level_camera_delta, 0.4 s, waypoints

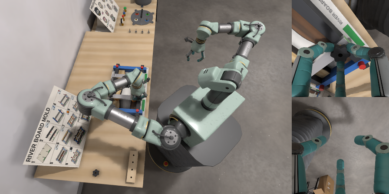R 329 832 712, 0 100 0, 91 1 40, 64, tips 0 -40 147, 35 20 147, -35 20 146. L -61 901 439, 0 100 0, 95 0 -31, 28, tips 0 22 146, 19 -11 146, -19 -11 146. Base. Camera 1002, -1 90 43, 100 1 0

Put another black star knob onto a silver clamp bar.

R499500500500499499499t500499499i500500500m499500500 L500500500500596500486t500485493i482511490m518510490 B500500500
